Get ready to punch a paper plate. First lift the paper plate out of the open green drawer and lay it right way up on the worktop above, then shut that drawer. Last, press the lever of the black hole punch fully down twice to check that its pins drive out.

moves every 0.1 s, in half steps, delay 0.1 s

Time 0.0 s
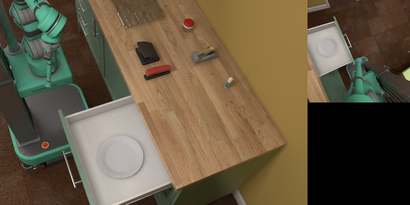C560 R424817440484596477403480484040e386767536

hold
R510510498500496500500
R524528495499488499500
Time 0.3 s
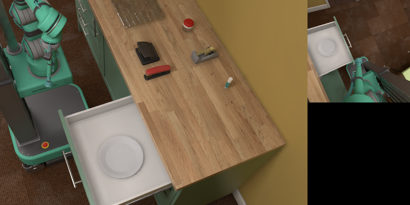C560 R424818440484596477403480484040e386767536

R539548490499480499500
R555566485497472497500
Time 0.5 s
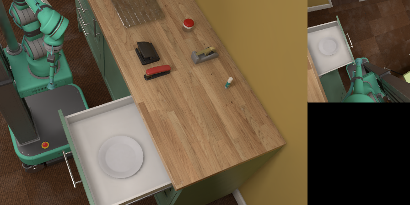C560 R428822439486596475404480479040e386767536

R563576482497468497500
R565578484496466496500
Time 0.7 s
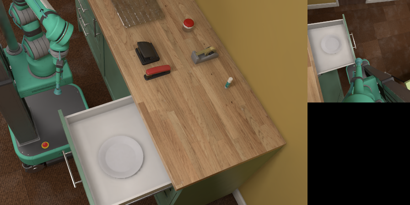C560 R434830437489596473407480468040e386768535

R565578484497466494500
R563578485497466494500
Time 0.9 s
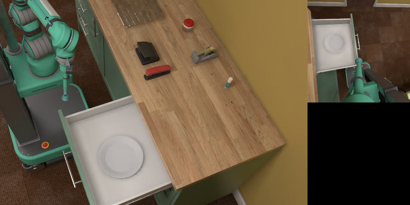C560 R441839435494596471412481456040e387768533

R565580484497466494500
R565578484497466494500
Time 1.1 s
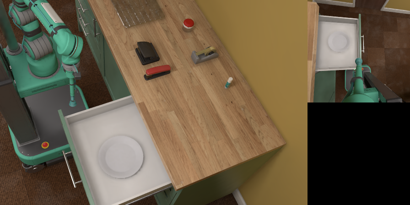C560 R448848433498595470418481445040e388768531

R563578482497466494500
R563580482496466493500
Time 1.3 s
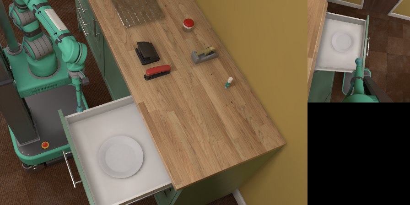C560 R454855432502595470424482438040e391769528

R565580484496466493500
R563578482496466496500
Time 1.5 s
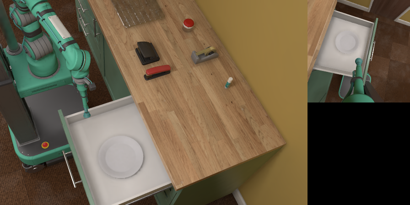C560 R463866430509595469434482427040e394769524

R562580481496466496500
R560582482497466494500
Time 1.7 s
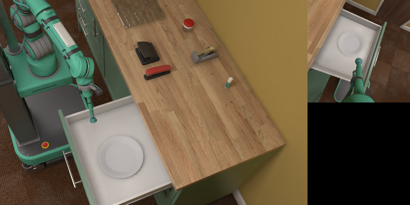C560 R468873428513594469442482421040e398771520

R556584481496466493500
R553586478496466493500
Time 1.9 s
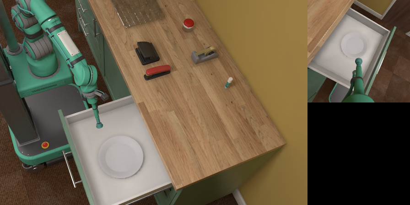C560 R476885426519594471455482413040e403772515

R550586479496476496500
R547588479499490499500
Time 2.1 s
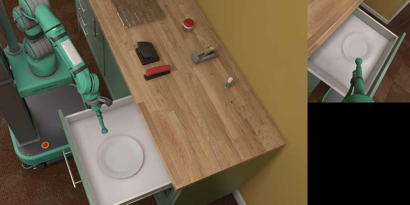C560 R482895423524593473465482408040e407775509

R543588477
R537588475
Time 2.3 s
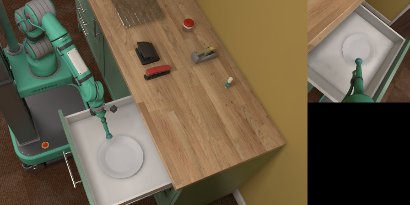C560 R486902422524593473467482407040e414778502

R528576479500500500500
R518558484
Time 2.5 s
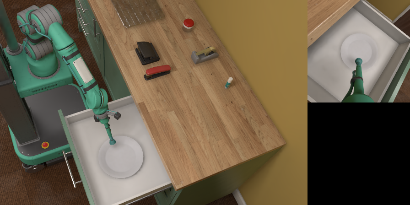C560 R491915418524594474468482407040e420783496

R510534490
R503512497
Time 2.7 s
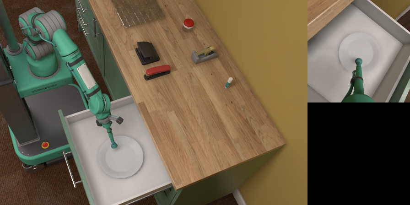C560 R492919417523594474468482407040e424787491

hold
hold
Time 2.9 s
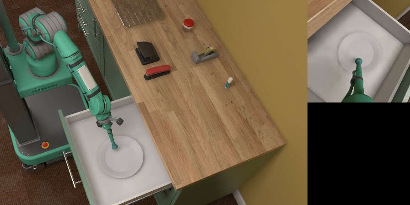C560 R493921416524594474468482407040e425788491

hold
hold
hold
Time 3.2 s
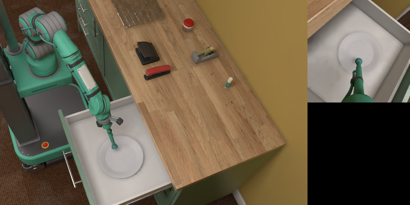C560 R493921416524593473468482407040e425787491

R500496500
hold
hold
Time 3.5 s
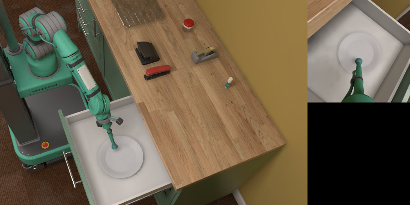C560 R493921416524593473468482407040e425787491

R501502501500500500460
R510518493
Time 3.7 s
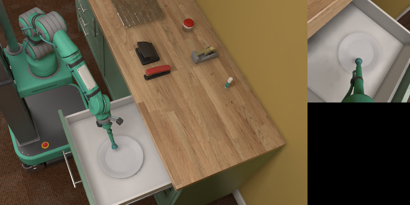C560 R493921416524593473468482407040e425787491

R516534482
R519542480
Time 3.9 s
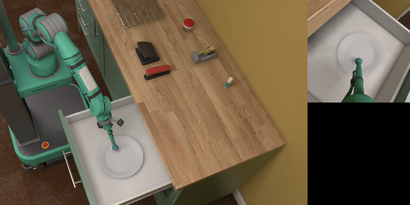C560 R494922415524593473468482407040e426789490

R519540480
R516532482
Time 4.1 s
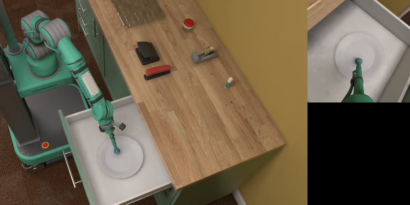C560 R497929412523594474468482407000e429792486

R511522488
R510518490
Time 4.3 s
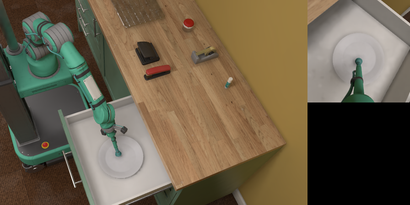C560 R498932411523594474468482407000e432795483

R508516491
R504510496
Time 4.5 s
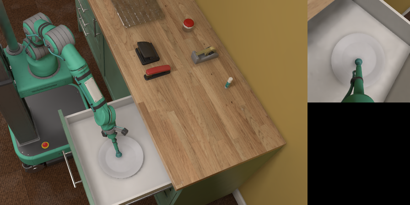C560 R499934409524594474468482407000e433797482

R500504500
hold
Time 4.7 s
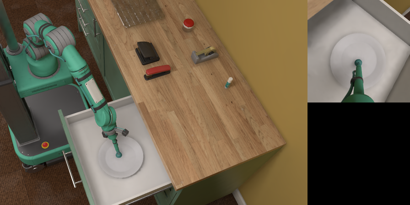C560 R500934409524594474468482407000e434798481

hold
R499484501499498499500
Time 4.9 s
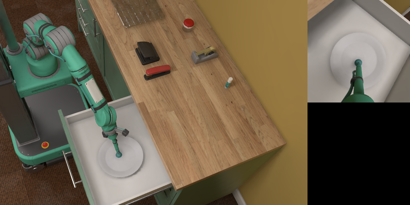C560 R500934409523594474468483407000e434798481

R499454501497494497500
R500422500497492497500
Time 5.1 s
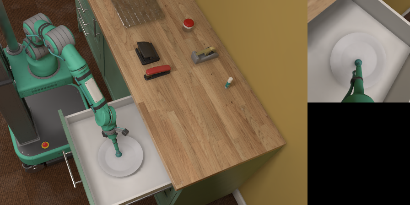C560 R499931409524594474469482407000e433797481

R500404503500492500500
R504394504500490500500
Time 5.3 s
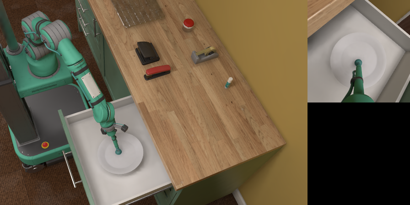C560 R499925409525593474471482406000e430793484

R510396507500490500500
R523400511500490500500
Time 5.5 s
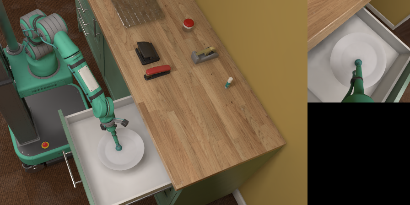C560 R500910410526593475475482405000e426788488

R537404516500490500500
R556416522501490501500
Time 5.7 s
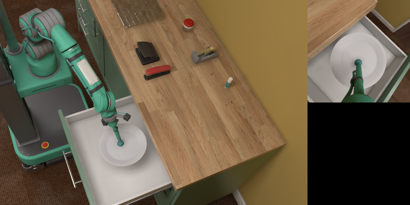C560 R502899412527593476479482404000e424784492

R573430530501490501500
R586450534501492501500
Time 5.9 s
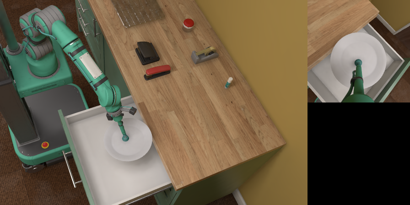C560 R509890415527594478483482403000e424783494

R593468538501492501500
R598484539503490500500
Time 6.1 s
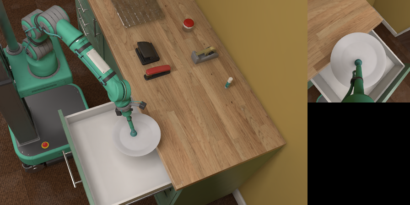C560 R519884419526594479486483403000e428783494

R600494539501490499500
R600500539500490500500
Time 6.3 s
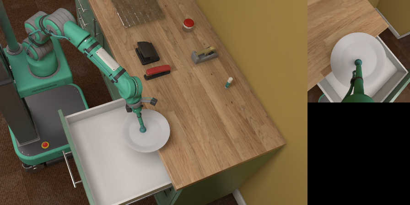C560 R530883423526595482490484402000e434786493

R600502542500492500500
R599502541501492499500
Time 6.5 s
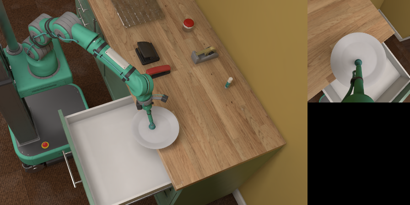C560 R541883428525595483493484402000e441789493

R599504541503490500500
R595510536501490499500
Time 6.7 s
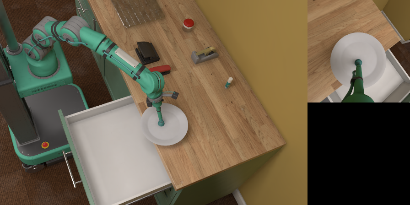C560 R551883433525596484497485401000e449794492

R585522533500492500500
R557536521500494500500
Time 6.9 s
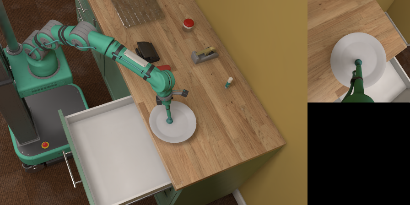C560 R562885437524596486500486401000e457801492

R527552509501494499500
R510546501
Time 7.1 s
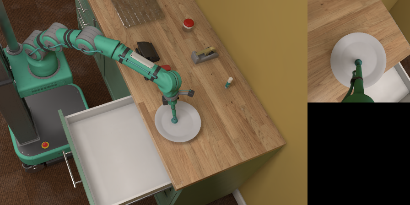C560 R567890439523596487503486401000e463807491

R504534498500498497500
R501526499
